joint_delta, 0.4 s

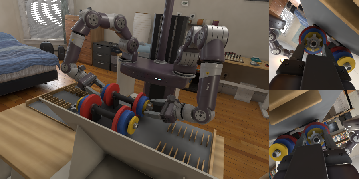R joints 23 38 37 86 -127 -76 -147, 388 -143 74, -11 90 -43, -97 -1 24, 58. L joints 23 47 25 89 -126 -83 -138, 394 134 85, -15 -94 -31, 91 -1 -42, 58. Torso joints 635. Base. Camera 979 330 455, -81 -39 -43, -47 88 9

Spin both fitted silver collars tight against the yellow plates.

R509458508535496498497499 L511477524533499525464499 B500500500
